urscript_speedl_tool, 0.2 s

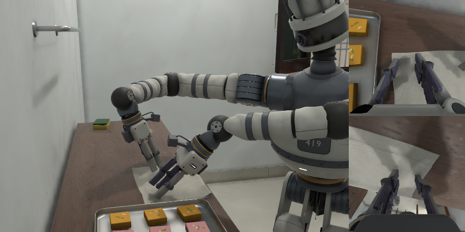R -75 407 1101, 37 93 7, -46 11 88, 38. L -44 406 907, -69 72 8, -11 -21 97, 38. Camera 1238, 0 23 97, 100 1 0

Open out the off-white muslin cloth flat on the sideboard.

speedl(in_tool([0.009, 0.003, 0.026, 0.00, 0.00, 0.00]), a=5) # right
rq_move(174) # right
speedl(in_tool([-0.016, -0.005, 0.017, 0.00, 0.00, 0.00]), a=5) # left
rq_move(174) # left
